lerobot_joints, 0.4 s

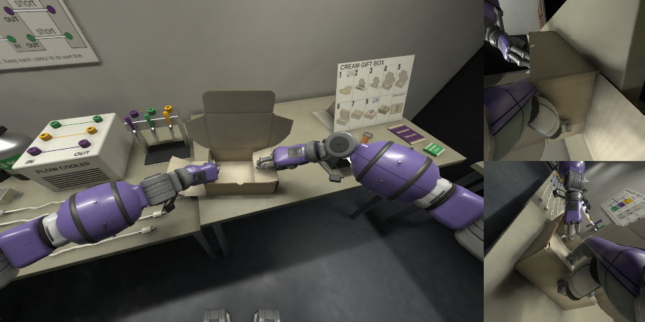R joints 67 51 -57 97 96 -46 -73, 510 -121 65, 35 19 -92, -2 98 19, 49, tips 17 43 121, 19 108 123, 5 105 125, -9 30 78. L joints 56 52 -64 108 10 -19 -24, 533 120 41, 85 5 -53, -5 100 1, 0, tips 13 -39 124, 24 -50 124, 7 -50 125, -10 -43 56. Torso joints 442. Base. Head 0 50. Camera 157 -1 522, 65 0 -76, 0 -100 0
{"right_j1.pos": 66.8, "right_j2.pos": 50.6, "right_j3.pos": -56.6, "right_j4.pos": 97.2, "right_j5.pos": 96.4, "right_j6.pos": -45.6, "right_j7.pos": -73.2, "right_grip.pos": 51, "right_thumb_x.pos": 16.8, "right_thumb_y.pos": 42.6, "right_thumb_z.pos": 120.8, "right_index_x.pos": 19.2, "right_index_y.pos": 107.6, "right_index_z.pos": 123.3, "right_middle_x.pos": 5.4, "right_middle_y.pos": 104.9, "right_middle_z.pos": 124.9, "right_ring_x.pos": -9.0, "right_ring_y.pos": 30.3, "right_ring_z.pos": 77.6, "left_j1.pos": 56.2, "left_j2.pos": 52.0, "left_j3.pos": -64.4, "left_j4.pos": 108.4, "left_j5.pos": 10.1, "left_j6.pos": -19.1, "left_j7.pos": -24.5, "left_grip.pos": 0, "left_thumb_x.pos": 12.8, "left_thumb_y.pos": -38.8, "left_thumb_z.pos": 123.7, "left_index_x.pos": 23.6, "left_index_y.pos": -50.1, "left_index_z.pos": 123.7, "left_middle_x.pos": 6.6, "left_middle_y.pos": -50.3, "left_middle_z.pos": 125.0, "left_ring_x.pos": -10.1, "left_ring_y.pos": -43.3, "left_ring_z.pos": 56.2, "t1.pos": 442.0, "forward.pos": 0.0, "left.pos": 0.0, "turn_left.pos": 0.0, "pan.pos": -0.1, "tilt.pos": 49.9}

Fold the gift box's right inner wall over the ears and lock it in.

{"right_j1.pos": 71.0, "right_j2.pos": 48.9, "right_j3.pos": -60.8, "right_j4.pos": 98.1, "right_j5.pos": 86.3, "right_j6.pos": -48.7, "right_j7.pos": -64.2, "right_grip.pos": 49, "right_thumb_x.pos": 15.8, "right_thumb_y.pos": 41.6, "right_thumb_z.pos": 123.8, "right_index_x.pos": 25.6, "right_index_y.pos": 101.7, "right_index_z.pos": 126.0, "right_middle_x.pos": 3.4, "right_middle_y.pos": 106.9, "right_middle_z.pos": 124.9, "right_ring_x.pos": -9.5, "right_ring_y.pos": 30.8, "right_ring_z.pos": 77.4, "left_j1.pos": 54.6, "left_j2.pos": 51.2, "left_j3.pos": -63.7, "left_j4.pos": 107.1, "left_j5.pos": 8.3, "left_j6.pos": -18.3, "left_j7.pos": -24.5, "left_grip.pos": 0, "left_thumb_x.pos": 20.8, "left_thumb_y.pos": -78.3, "left_thumb_z.pos": 100.7, "left_index_x.pos": 18.9, "left_index_y.pos": -34.6, "left_index_z.pos": 115.3, "left_middle_x.pos": 3.7, "left_middle_y.pos": -31.2, "left_middle_z.pos": 112.7, "left_ring_x.pos": -10.0, "left_ring_y.pos": -42.5, "left_ring_z.pos": 56.7, "t1.pos": 441.3, "forward.pos": 0.0, "left.pos": -0.1, "turn_left.pos": 0.0, "pan.pos": 0.1, "tilt.pos": 49.9}
